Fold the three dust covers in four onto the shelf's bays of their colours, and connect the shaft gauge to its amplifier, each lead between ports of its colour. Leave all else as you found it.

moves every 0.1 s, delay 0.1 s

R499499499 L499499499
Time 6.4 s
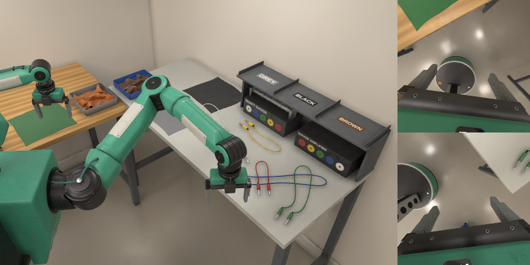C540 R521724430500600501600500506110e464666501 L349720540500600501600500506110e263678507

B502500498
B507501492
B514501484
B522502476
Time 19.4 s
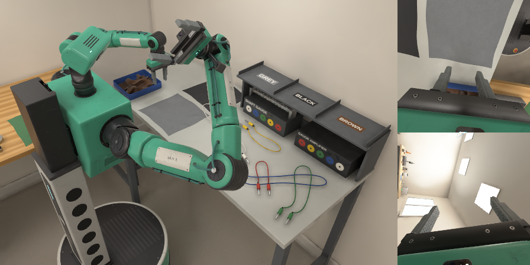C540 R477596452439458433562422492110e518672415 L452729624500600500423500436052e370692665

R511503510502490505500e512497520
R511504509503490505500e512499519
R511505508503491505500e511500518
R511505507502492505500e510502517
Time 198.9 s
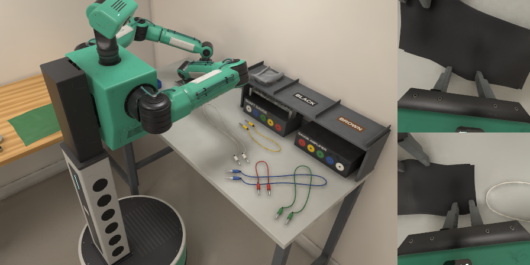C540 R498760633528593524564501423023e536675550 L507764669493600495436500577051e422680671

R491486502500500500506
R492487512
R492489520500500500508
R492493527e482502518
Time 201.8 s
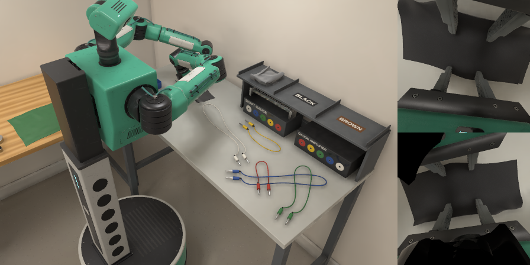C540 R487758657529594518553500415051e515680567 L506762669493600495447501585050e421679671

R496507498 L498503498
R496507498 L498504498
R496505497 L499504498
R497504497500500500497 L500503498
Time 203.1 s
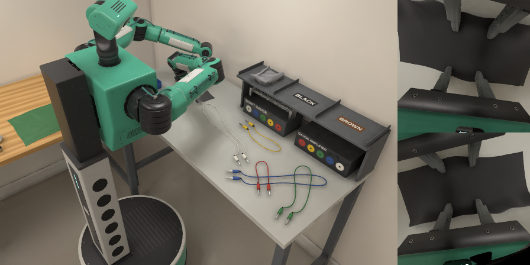C540 R485762656529594518553500415050e513683568 L505764668493600496448500585050e421680671

L500503499
hold
hold
R499503498500500501494 L500503499500500500497
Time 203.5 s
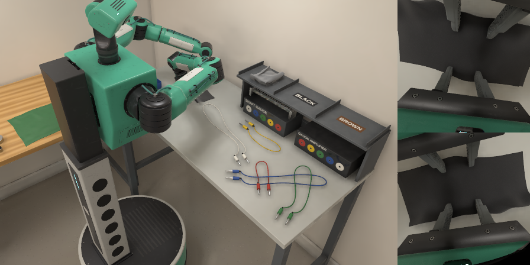C540 R485762656529594518553500415050e513682568 L505764668492600495447500585048e421679671

hold
hold
hold
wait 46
R499503499499500500494 L500502499499500499493
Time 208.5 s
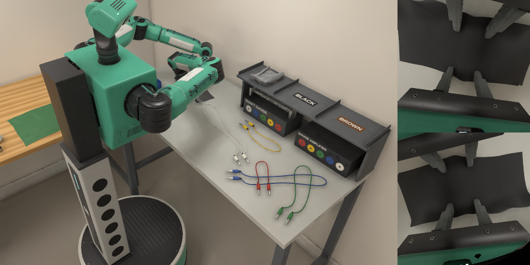C540 R485762656529594518552500415044e513682568 L505764668492600496447499585045e421679671

hold
hold
hold
R499502498500499501493 L500502498500500500494
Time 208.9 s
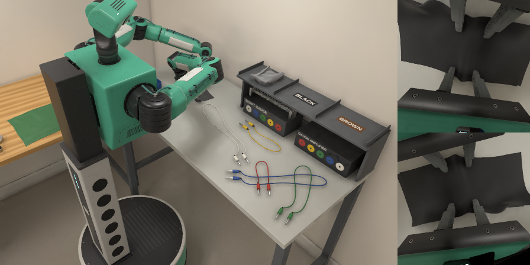C540 R485762657529594518552500415038e512682568 L505764668493600495447500585038e421679671

hold
hold
R499502498500500500494 L500502498499501500494
hold
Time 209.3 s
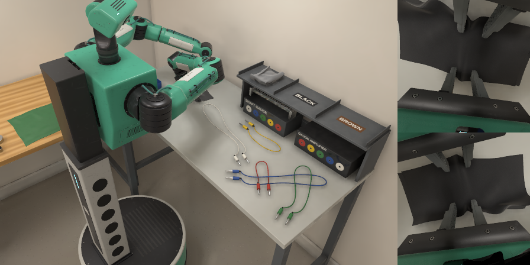C540 R485762657529594518553501415026e513682568 L505764668493600496447500585026e421679671

hold
hold
R499502498499500500494 L500502499500500500494
hold
hold
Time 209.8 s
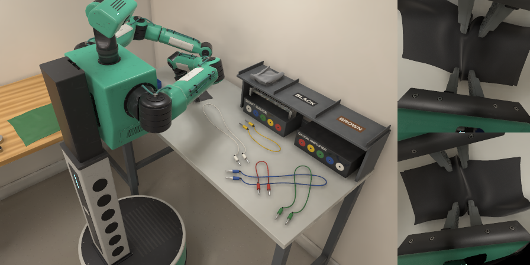C540 R485762657529594518552500415020e512682568 L505764668492600496448500585020e421679671

hold
R499502498500500501493 L500502498499500500494
hold
hold
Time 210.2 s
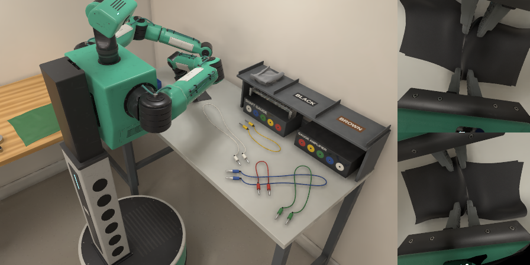C540 R485762657529594518552501415015e512682568 L505764668492600495448500585014e421679671

hold
R499502498499499500493 L500502499500500499493
R499502498499499500493 L500502499500500499493
hold
hold
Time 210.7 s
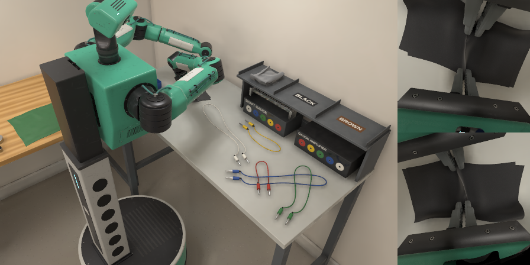C540 R485762657529594518553500415007e512682568 L505764668493600495448500585006e421679671

hold
hold
hold
hold
hold
hold
hold
hold
hold
hold
hold
hold
R499502498500500501500
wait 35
R498500498 L500499499
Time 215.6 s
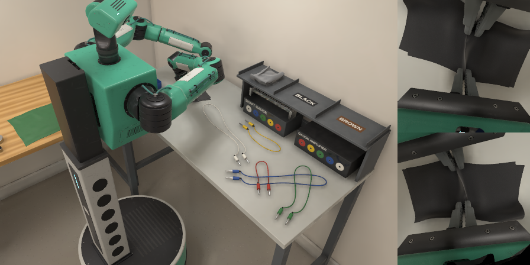C540 R485762657529594518552501415007e513682568 L505764668493600495448500585006e421679671

R498497498 L500496499
R499491498 L500490499500500500495
R500485498500500500495 L500484499
R499482498 L500481498
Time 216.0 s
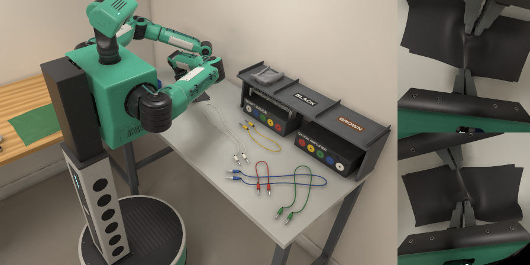C540 R485760657529594518553500415003e513682568 L505762669493600495448501585002e420678671

R499481498 L499480498
R499480497 L499478497
R500477496e503486499 L500476497e501496501
R500473495e503482499 L500473495e502487499
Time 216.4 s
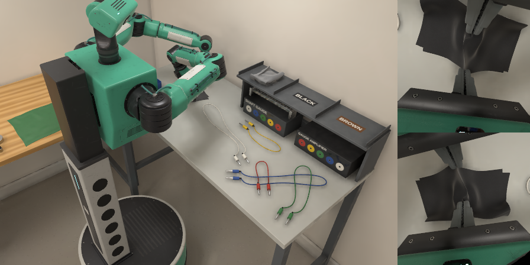C540 R485752656529594518553500415002e515678567 L505753668493600495448501585002e419675672

R500470494 L499471494
R499470493 L499469493
R499471493 L499471493
R500470494 L500471494500500501500
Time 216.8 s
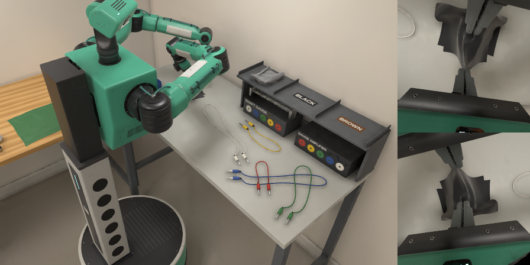C540 R484740654529594518553500415002e517670566 L505741666493600495448501585002e417668672

R500470494 L500471494
R501472491500498500500e505484495 L500471492500499500500e502486498
R503474489499496500500e508484492 L501473491500496500500e503487497
R507476484499493500500e514486488 L503476488499493500500e504490497
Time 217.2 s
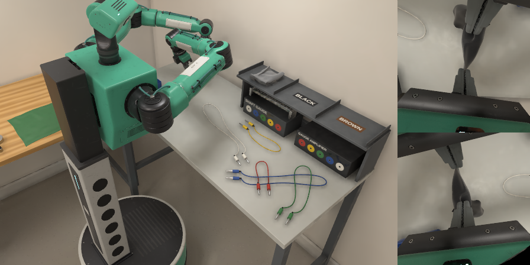C540 R485728651529594519554500416002e520663564 L505730664493600495447501585002e417663672

R510479480498490500500 L506480486498490500500
R514482477498488499500 L507483485497487499500
R515484476498487499500 L508484484497486499500
R515483476498486499500 L507483483498486499500
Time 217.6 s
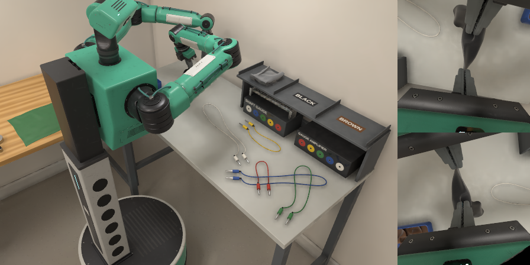C540 R490720643527594520566497425002e527657557 L508722658495599491434504575002e418659671

R515484476497486499500 L507483483498486499500
R515484475497486498500e519490476 L507483482498486499500
R515484476498486498500e518489475 L507483482497486499500e505493497
R516483476498486499500e518491475 L507483482498486498500e503492497
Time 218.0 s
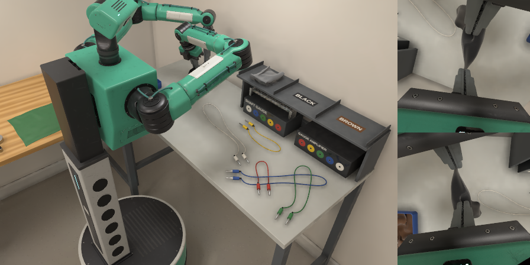C540 R496714633525594522580493441002e536653547 L511715652499599487420507560002e419657670

R516483476498486499500e518493474 L507483483498486498500e503492497
R516484477498486498500 L506484482498486499500
R516484477498486498500 L506483481498486498500
R517484477498486498500 L506483481498486498500
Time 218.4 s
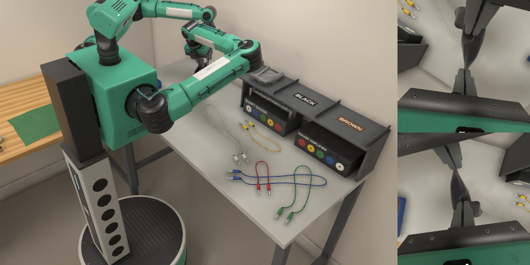C540 R503707624522594524590490458002e544648535 L514708645504599484410511542002e420653669

R517483477499486498500 L506484482498486498500
R517483478499486498500 L506484481498486498500
R516484478499486498500e511495472 L506483480499486498500e503489496
R516484478499486497500 L506483480499486498500e503488495
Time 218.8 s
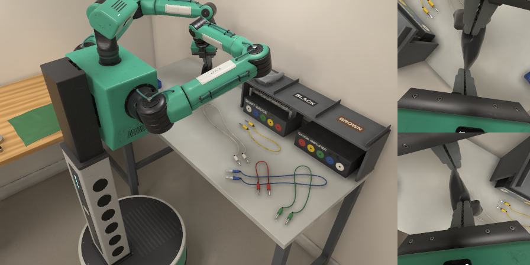C540 R511700615520594527597486478002e550647523 L517701637511598483403515521002e420650668

R516483479499486497500 L505484480499487498500e504489495
R517483480499486498500 L505483481499486497500
R517484480499486498500 L505483481499486497500
R516485479499486497500 L506484480499486498500
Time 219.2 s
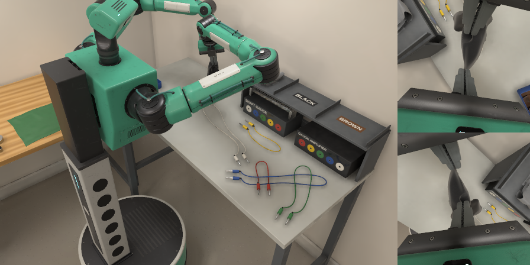C540 R518694607517594529598482499002e554645511 L519695629518597485402519501002e421644666

R516483479500486497500 L506484479499486498500
R516483480500486497500 L505483479500486497500
R517483481500486497500 L505483479500486497500e506483490
R516484481500486497500 L505484478500486497500
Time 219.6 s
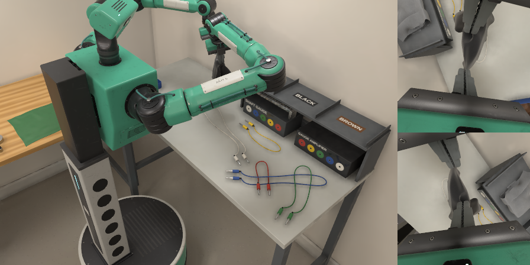C540 R525687598515593532596478519002e558645498 L522688621525596488404522481002e422639664

R516484481500487498500e503501474 L505484479500486498500
R516483482500486498500e502500475 L505483479500486497500
R516483482501486497500 L505483478500486497500
R516484482501486497500 L505484478500486497500
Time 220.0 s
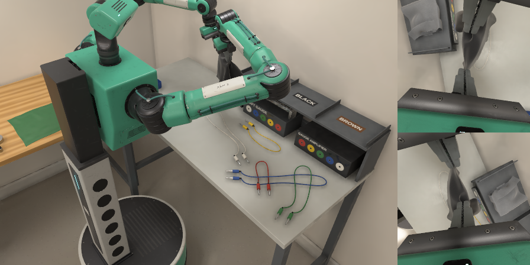C540 R532680591511593535589475538002e559645487 L525681612531595494411526462002e425631659

R515484482501486497500 L506484478501487498500
R515484484501487497500 L506484479501487498500
R513486485501488498500 L505485480501487498500
R510489489500491498500 L503489485500490498500e507486485
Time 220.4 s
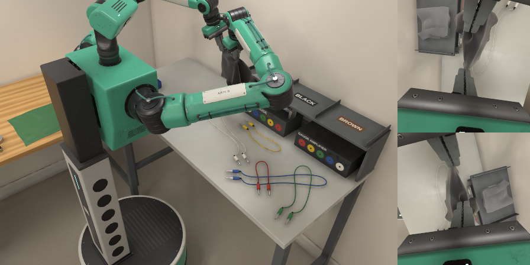C540 R539674584508592538579471554002e560647477 L528675603534594501421529446002e429624652

R506492493500494498500 L501492490500494498500
R501495497500497499500
L498498499
L499499500500500500500
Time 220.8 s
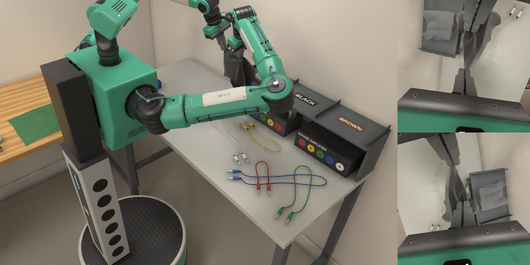C540 R542671581506592539574470560002e559648473 L529672599536593504426531440002e431619647

hold
hold
hold
R498499501 L497499501
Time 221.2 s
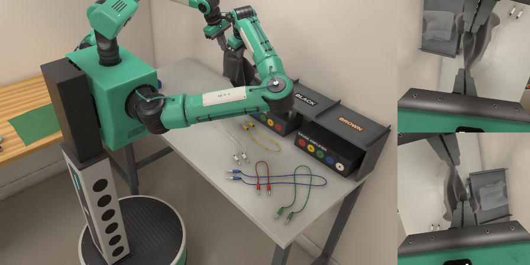C540 R542671581506592539574470560002e559648473 L529672599536593504426531440002e431619647

R497499501 L496500501
L497500501
hold
hold
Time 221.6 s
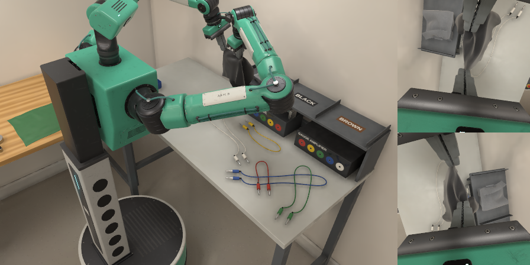C540 R542671581506592539574470560002e559648473 L529672599536593504426531440002e431619647

hold
B500499500
B500492500
B500481500
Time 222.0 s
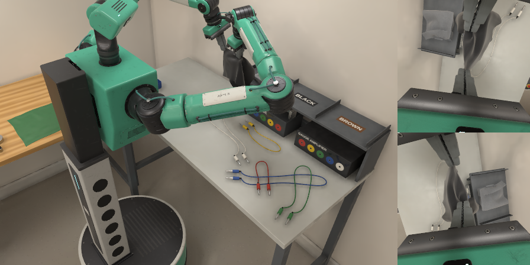C540 R542671581506592539574470560002e560648473 L529672599536593504426531440002e431619647

B500468500
R503500495 B500456500
B500446500
B500440500
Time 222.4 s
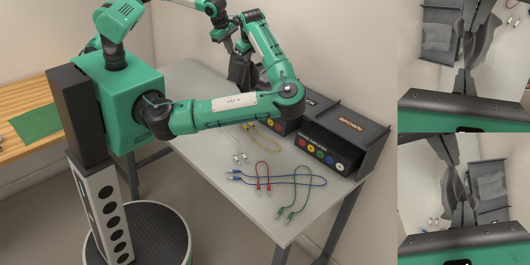C540 R551671570506592538574470560002e567648463 L538672588536593504426531440002e439619638

B500437500
B500434500
B500436500
B500441500
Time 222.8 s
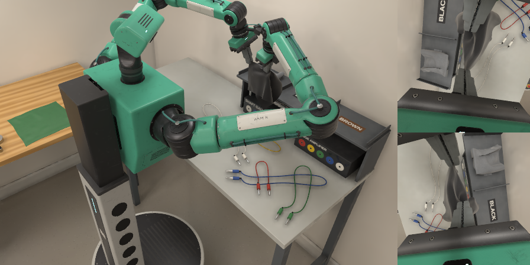C540 R568671549506592539574470560002e584648443 L556672567536593504426531440002e455619617

B500449500
B500459499
B500471500
B500484500
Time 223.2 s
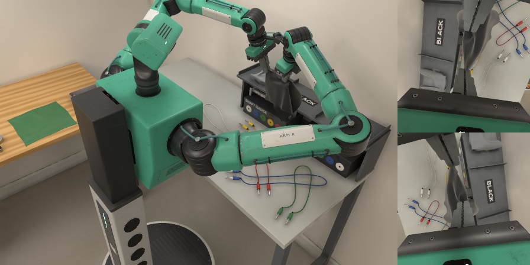C540 R582671533506592539574470560002e598648426 L569672550535593504426531440002e469619601

hold
hold
hold
hold
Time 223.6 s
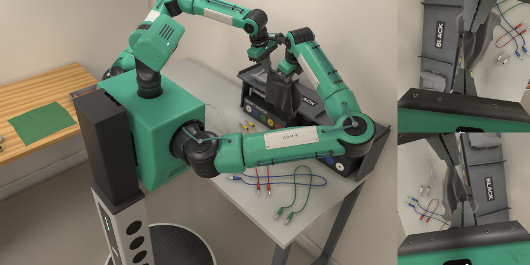C540 R582671532506592539574470560002e601648423 L570672550536593504426531440002e472619598

hold
hold
hold
hold
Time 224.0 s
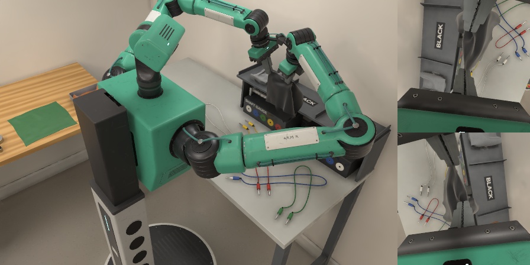C540 R583671531506592539574470560002e601648423 L570672549536593504426531440002e472619597

hold
hold
hold
hold
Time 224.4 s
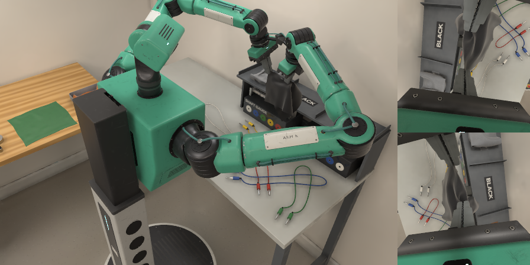C540 R583671531506592539574470560002e601648423 L570672549536593504426531440002e472619597

hold
hold
hold
hold
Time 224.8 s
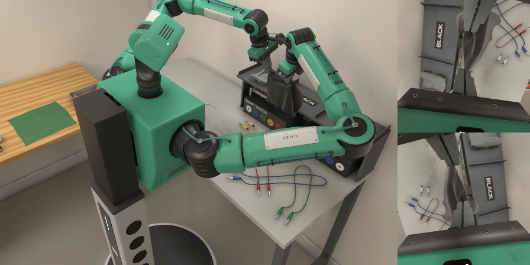C540 R583671531506592539574470560002e601648423 L570672549536593504426531440002e472619597

hold
hold
hold
hold
